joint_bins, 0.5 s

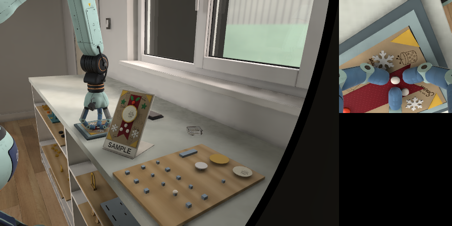R joints -20 35 124 -13 13 -88, 341 141 10, 0 0 -100, -52 86 0, 20, tips 0 -18 132, 16 10 133, -16 9 133. Torso joints 258. Base. Camera 60 -740 373, 55 78 -31, 83 -56 4

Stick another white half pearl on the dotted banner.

128 125 129 130 130 126 39 128 127 129 128 128 127 128 128 128 128 128 128 128
